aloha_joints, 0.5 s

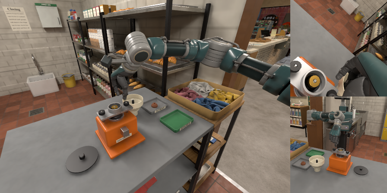R joints 103 20 -90 84 66 -85 72, 644 9 212, 0 0 -100, 99 -15 0, 18, tips 15 24 125, 15 70 126, 6 43 74, -10 40 66, -21 39 59. Torso joints 647. Base. Camera 262 326 467, 55 -69 -48, -79 -62 -1
[1.797, 0.357, -1.565, 1.462, 1.156, -1.478, 1.262, 0.19, 0.015, 0.024, 0.125, 0.015, 0.070, 0.126, 0.006, 0.043, 0.074, -0.010, 0.040, 0.066, -0.021, 0.039, 0.059, 0.647, 0.000, 0.000, 0.000]

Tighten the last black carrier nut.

[1.729, 0.479, -1.592, 1.577, 1.134, -1.316, 1.122, 0.19, 0.016, 0.023, 0.125, 0.015, 0.070, 0.126, 0.006, 0.043, 0.074, -0.010, 0.040, 0.066, -0.021, 0.039, 0.059, 0.646, 0.000, 0.000, 0.000]
